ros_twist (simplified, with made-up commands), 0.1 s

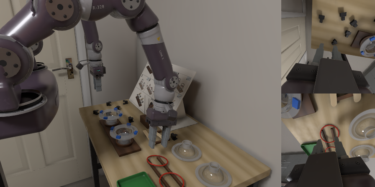R 446 -187 75, -16 -10 -98, 99 -5 -16, 38. L 349 322 133, 0 0 -100, 5 -100 0, 28. Base. Camera 161 -704 483, 37 86 -35, 92 -40 -1

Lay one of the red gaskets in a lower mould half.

right_twist: {linear: {x: 0.000, y: 0.000, z: -0.072}, angular: {x: -0.02, y: 0.08, z: 0.15}}
right_gripper: {position: 0.038}
left_twist: {linear: {x: 0.000, y: 0.000, z: 0.000}, angular: {x: 0.00, y: 0.00, z: 0.00}}
left_gripper: {position: 0.028}
cmd_vel: {linear: {x: 0.000, y: 0.000}, angular: {z: 0.00}}
